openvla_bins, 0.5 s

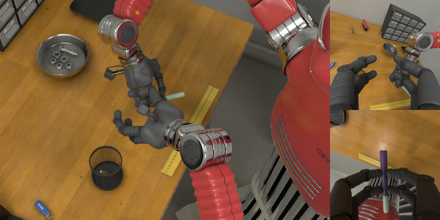R -22 -18 1343, 37 69 62, 10 -69 71, 5, tips 18 -11 129, 18 10 129, -18 10 129, -18 -11 129. L -72 -3 1100, -62 -31 73, 55 -82 12, 34, tips 18 25 147, 18 -25 147, -18 -25 147, -18 25 146. Camera 1257, 4 -52 -86

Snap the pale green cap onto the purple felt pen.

119 129 145 137 64 97 0 128 128 128 128 128 128 128 128 128 128 128 128 128 128 128 128 128 128 68 128 128 128 128 128 128 128 128 128 128 128 128
